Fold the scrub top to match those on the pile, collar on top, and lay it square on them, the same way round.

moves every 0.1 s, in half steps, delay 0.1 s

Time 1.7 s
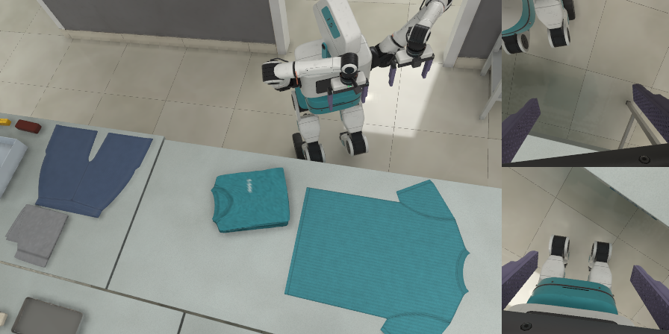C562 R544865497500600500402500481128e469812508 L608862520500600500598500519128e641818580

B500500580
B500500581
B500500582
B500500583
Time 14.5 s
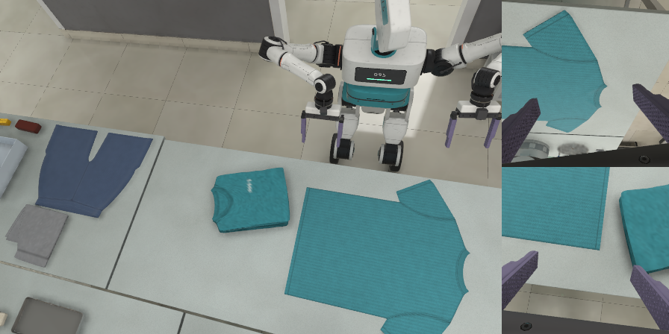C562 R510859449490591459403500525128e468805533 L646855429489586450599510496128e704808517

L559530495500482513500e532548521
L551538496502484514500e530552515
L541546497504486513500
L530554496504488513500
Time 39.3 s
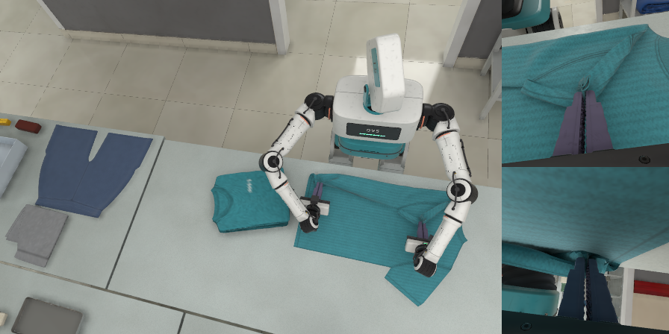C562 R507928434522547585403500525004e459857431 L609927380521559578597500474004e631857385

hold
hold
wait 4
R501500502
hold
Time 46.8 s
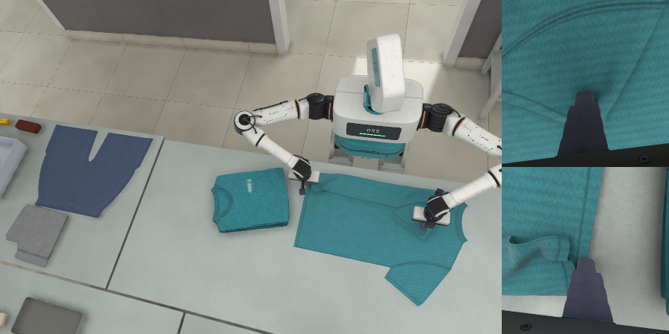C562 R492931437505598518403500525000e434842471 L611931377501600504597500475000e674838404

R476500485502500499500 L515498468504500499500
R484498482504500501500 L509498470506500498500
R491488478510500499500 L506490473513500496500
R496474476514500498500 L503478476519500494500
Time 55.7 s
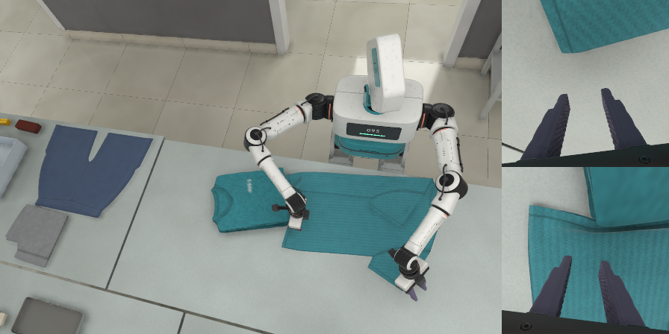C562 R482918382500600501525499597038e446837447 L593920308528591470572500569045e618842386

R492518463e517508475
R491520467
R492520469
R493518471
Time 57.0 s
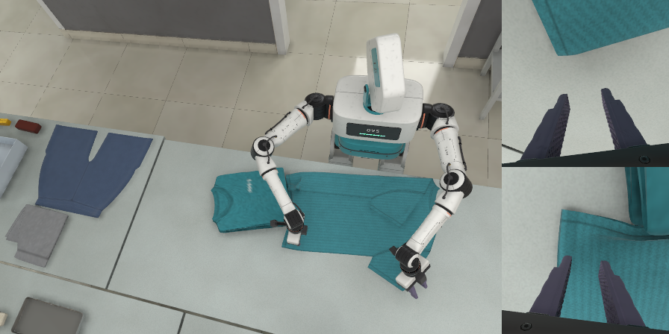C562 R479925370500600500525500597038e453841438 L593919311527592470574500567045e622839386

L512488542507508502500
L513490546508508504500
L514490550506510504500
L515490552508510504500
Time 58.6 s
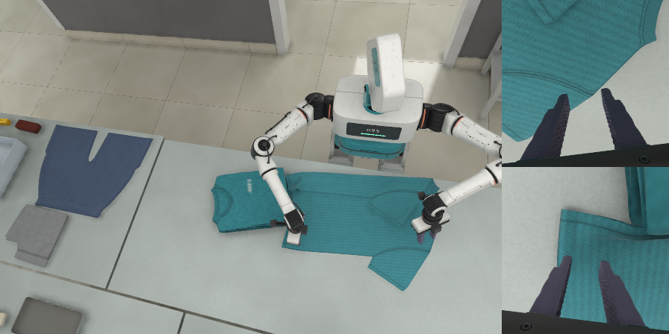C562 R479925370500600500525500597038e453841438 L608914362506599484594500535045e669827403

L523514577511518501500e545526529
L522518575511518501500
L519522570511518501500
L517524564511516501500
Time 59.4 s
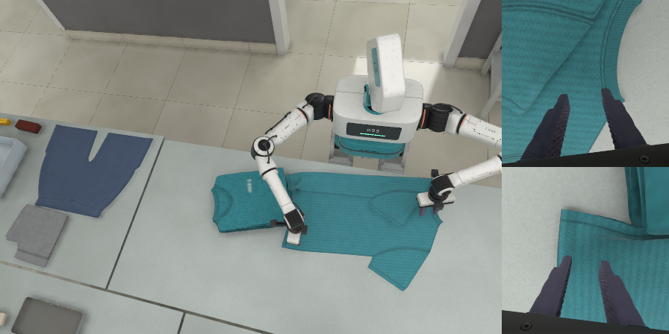C562 R479925370500600500525500597038e453841438 L616922390501600497600500509045e685837414

L502530512504506501500
L501534508
L499536504
L499534503
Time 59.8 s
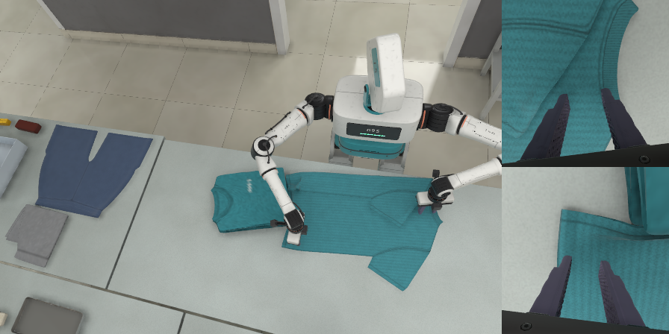C562 R479925370500600500525500597038e453841438 L616929394500600500600500504045e686841414

L498520501
L498506501
hold
hold
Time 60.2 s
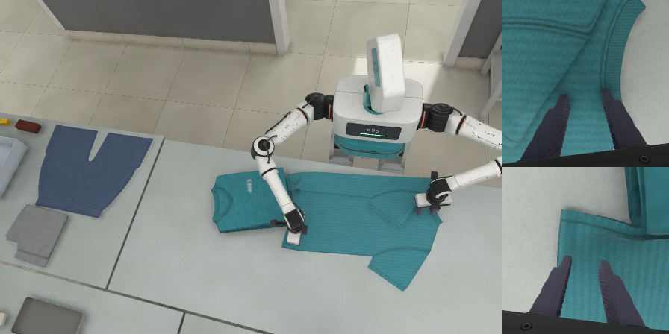C562 R479925370500600500525500597038e453841438 L616933394500600500600500504044e685843413

L506502498
L513502496
L517502494500500500497
L518502492500500500509
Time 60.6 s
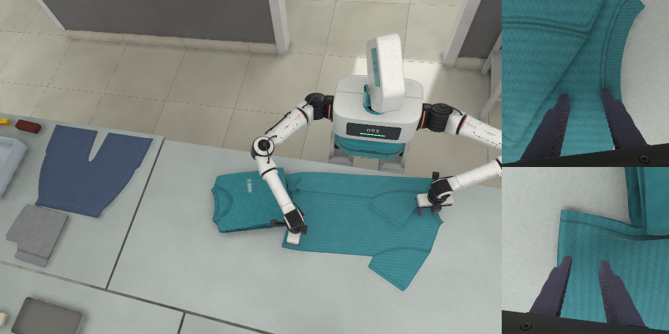C562 R479925370500600500525500597038e453841438 L618933394499600500600501504045e686843414

L522502491
L524502490499498498490
L526502489499500498509
L528502489499500498500
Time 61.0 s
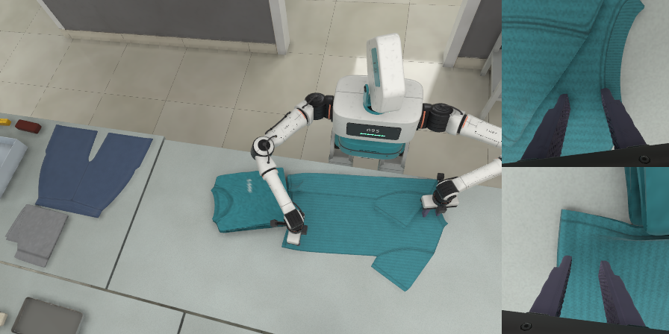C562 R479925370500600500525500597038e453841438 L622933392499600500600501504044e689845418

L530502488
L530502488e513516519
L528502489e513518519
L530502488
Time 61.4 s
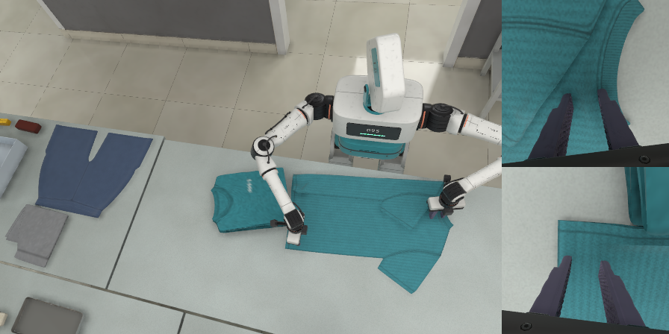C562 R479925370500600500525500597038e453841438 L628933389499600500600501504035e692847422

L530502488
L528502489
L526502489
L526502489
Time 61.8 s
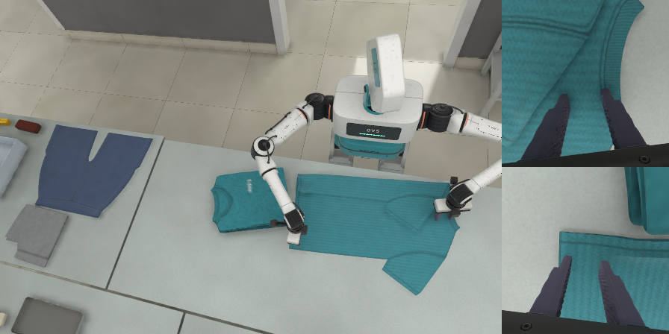C562 R479925370500600500525500597038e453841438 L633933387499600500600501504044e695849427

L522502491
L520502491
L519502494
L517502494
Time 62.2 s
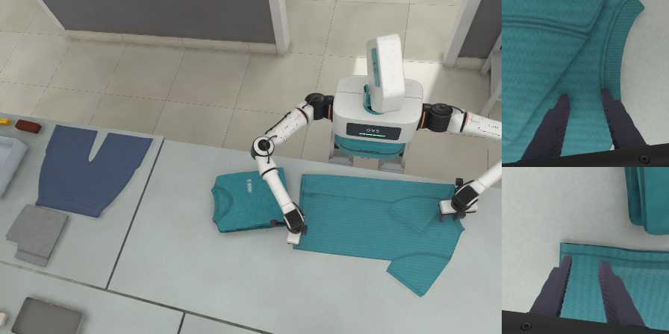C562 R479925370500600500525500597038e453841438 L638933385499600500600501504044e696850429

hold
hold
hold
L501482496499496498500
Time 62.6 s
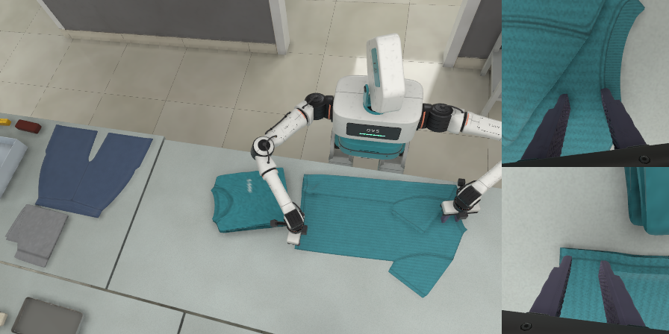C562 R479925370500600500525500597038e453841438 L639933385499600500600501504044e697851431

L499462492497494499500
L494452489496494499500
L492452488496492499500
L490460482496490499500
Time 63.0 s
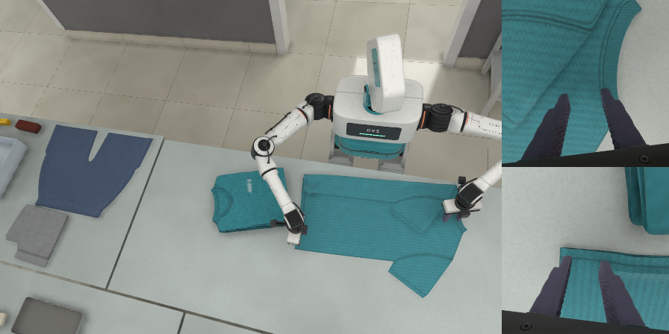C562 R479925370500600500525500597038e453841438 L638924382500600497600500509044e697849430

L486470475495488497500
L480476465493488498500
L474480458491486499500
L466480448491484497500
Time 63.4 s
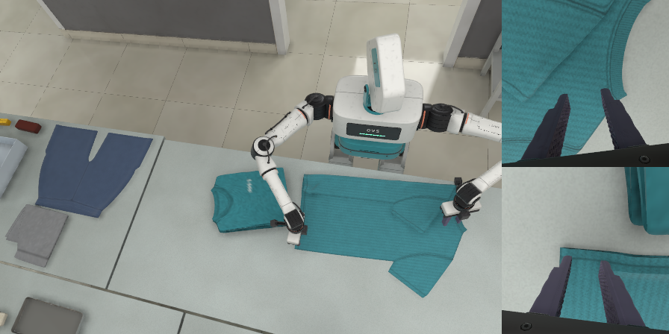C562 R479925370500600500525500597038e453841438 L635919376502600493598500517044e694847426

L460480437491482497500e458466442
L453484429491482497500
L450486424489482497500
L447488421489482497500
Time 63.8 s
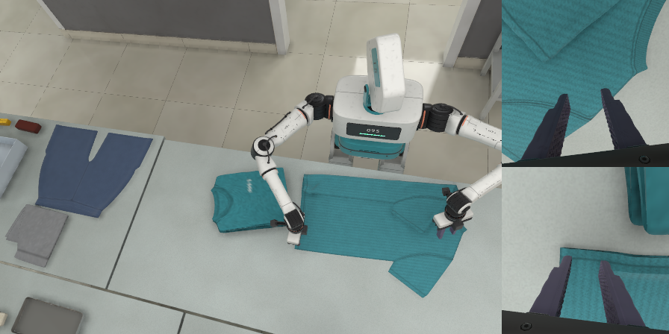C562 R479925370500600500525500597038e453841438 L625915362506599487595498531044e685840414

L446490419489482497500
L449494422489482497500
L453496427489482497500e432488455
L455500433491482497500e430488460
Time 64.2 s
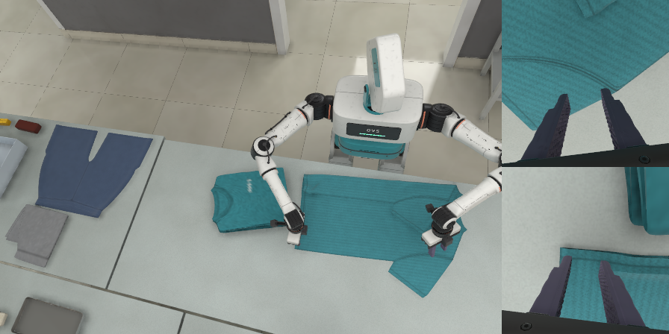C562 R479925370500600500525500597038e453841438 L614913344511597480590499544044e670837401

L458504436490482495500
L461510439490480495500
L465514444492482496500
L468514447492484496500
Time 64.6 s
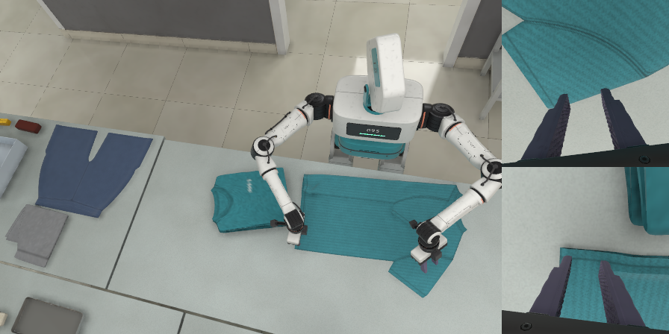C562 R479925370500600500525500597038e453841438 L604914331518596477582499557044e653836392

L469516449492484496500
L472518454492486496500
L475518458492486496500
L479516463492488496500
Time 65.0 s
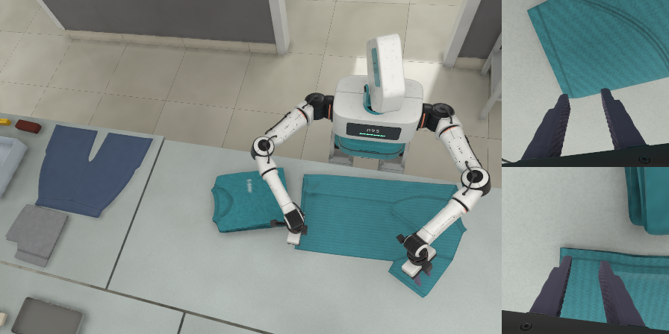C562 R479925370500600500525500597038e453841438 L597918319524594475573499568044e634841386

L480514471495492497500
L488508483497496499500
hold
L502500499498500501500
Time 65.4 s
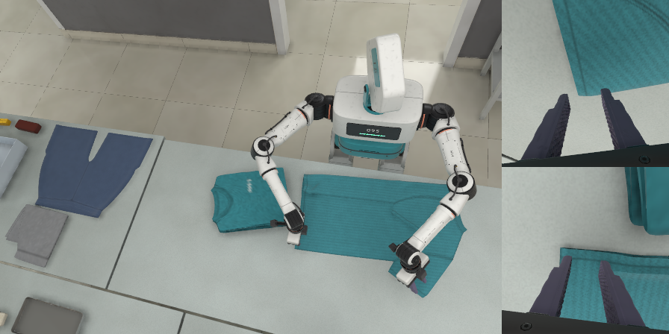C562 R479925370500600500525500597038e453841438 L594920315527593474570499571044e627844386

hold
hold
R501504496500498500500 L508504497500498500500
R501508489500496500500 L516512497
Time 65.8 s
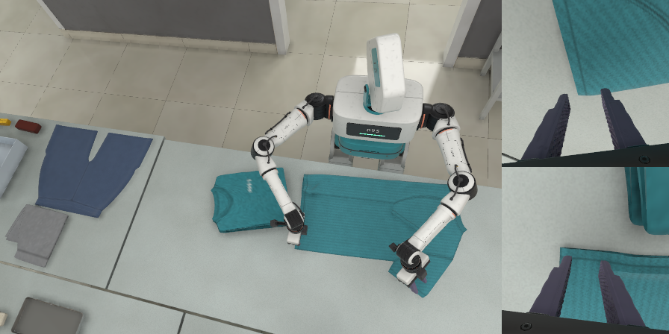C562 R479925370500600500525500597038e453841438 L594920315527593474570500571044e627844386

R502510487500492500500 L520520496500498500500
R502514487500490500500 L520524496500498500500
R501518491500492500500 L516526499500496500500
R502518493500494500500 L512528498
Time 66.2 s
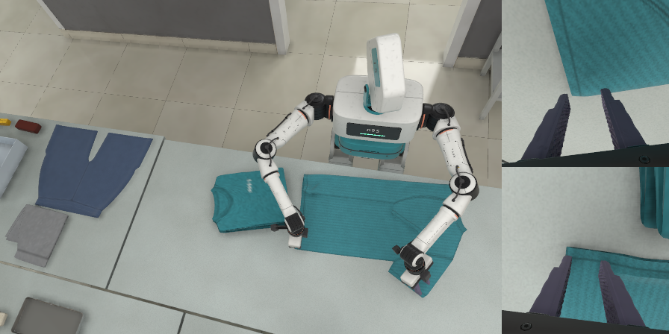C562 R479928367500600500519500598038e455843436 L598925314527593474569500573044e629845385

R501520497498496501500 L506528498500498500500
R500522500 L503528501
R500520500500500500500 L501526502
R500514500 L500520500
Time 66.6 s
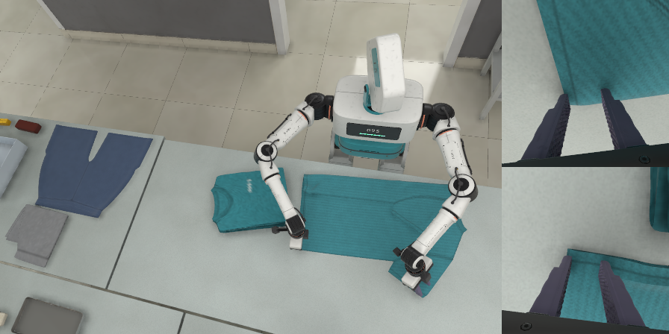C562 R479933366500600500517500599038e455846435 L600932314528593475568500574044e629849385

R500508500 L500512500
hold
hold
R501508502500500500495 L501506502502500499494
R499508504500500500490 L503506503502500499490
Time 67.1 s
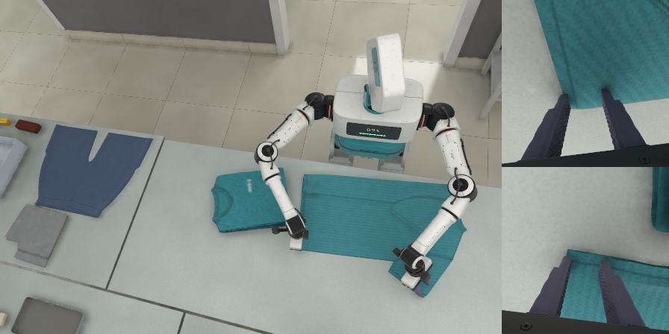C562 R479933366500600500517500599038e456846434 L600932314527593474568500574044e629850385

R500506506 L504506505
R500508506500500500490 L506506506500500500490
R500508506 L506506506
R500506506500500500490 L504506505502500499490
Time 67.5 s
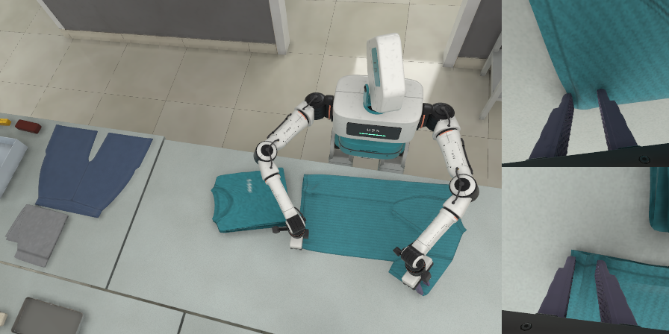C562 R480933367500600499517501599028e455846435 L600932315527593474568501574034e630849385

R500508506502500499490 L504506505502500499490
R499508504502500499497 L506506504502500499490
R500508506 L506506504
R500508506500500500492 L506506506
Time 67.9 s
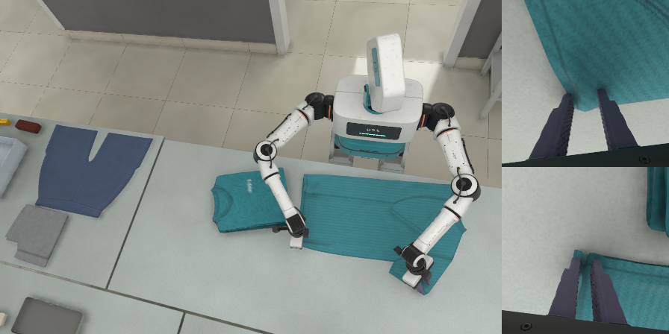C562 R480933368500600500517500599015e454846435 L601932315527593474568500574025e632849385

R500508513500500500492 L507506508500500500490
R501508515 L509506510500500500490
L507506508502500499490
hold
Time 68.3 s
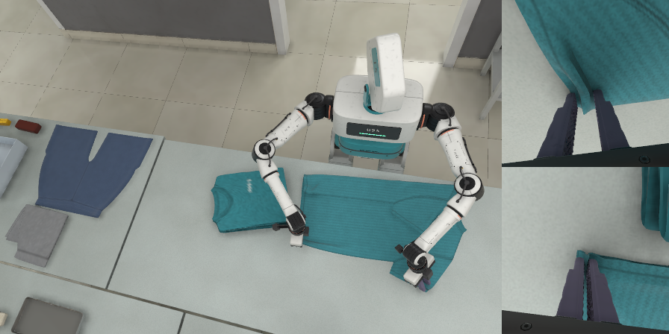C562 R480933370500600499517501599005e453845437 L602932317527593474568501573024e634848386

R499508504
L501506502502500499493
L501506502502500499493
hold
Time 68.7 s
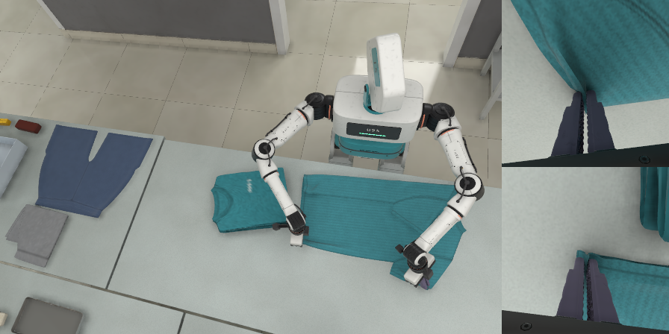C562 R480933370500600499517501599005e453845437 L603932317527593474568500574006e634848386

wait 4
R499502504 L503496508501498502500
R499496504500500500500 L502486514499496504500
R499492504498500501495 L504478518497494505500
R500488506496500501500 L502472520497494505500
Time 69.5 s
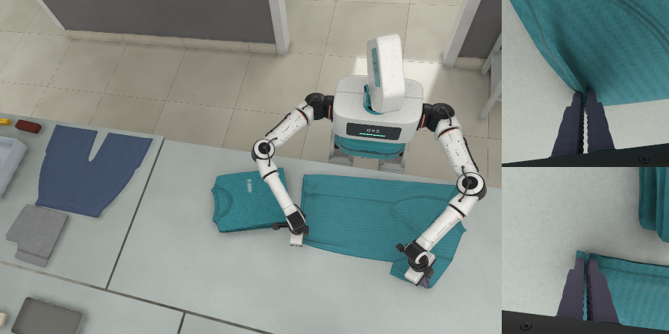C562 R480933371500600499517501599005e452845438 L603931319526593474567502575006e637847386

R500484506496500501500 L503470522497494505500
R502484506496500501500 L504470524496494508500
R502484506496500499500 L504468526496492508500e534468514
R501484508496500499500 L504464530498492507500e532470515
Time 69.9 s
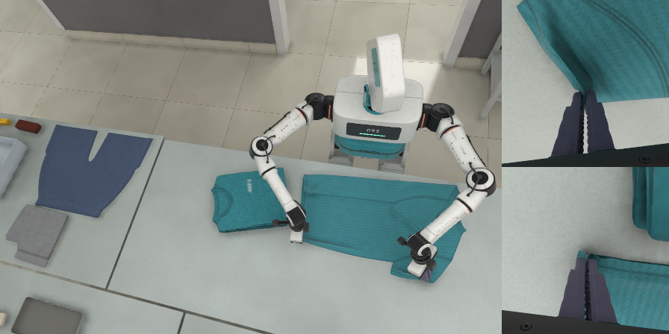C562 R480930372499600496516504599003e451843440 L604925324523593473563507577006e644842388

R501484508496500501500 L503462535498492507500
R503484508494500502500 L507462535496490508500
R501486510494500502500e489484518 L509460539497488509500
R502486514494500500500 L506456544499488511500
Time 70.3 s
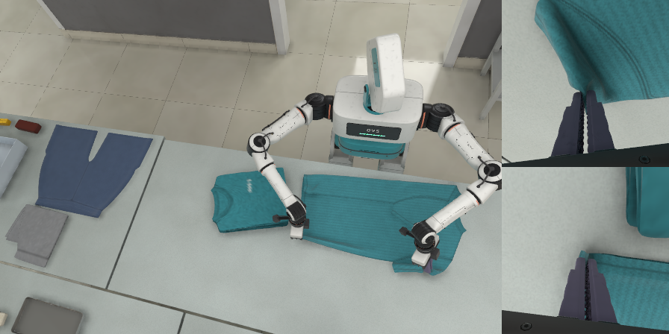C562 R481926373499600492516508598003e448841443 L605916331519594471557513581006e652836391

R502484514492500501500 L509450552500486513500
R501484516490500501500 L511446558501484515500
R502484520492500501500 L510442562502482514500
R503486522492500501500 L511442564502482514500
